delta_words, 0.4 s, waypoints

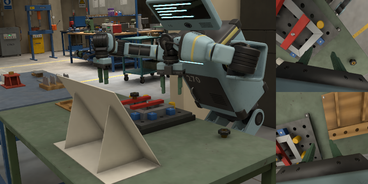R -192 319 1698, 0 100 0, -57 0 82, 46. L 127 317 1384, -1 100 0, 92 1 -39, 60. Base. Camera 465, -1 22 98, 100 5 0

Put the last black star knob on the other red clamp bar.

R right 0 L right 80 down 16 near 79 ccw 28 B500500500
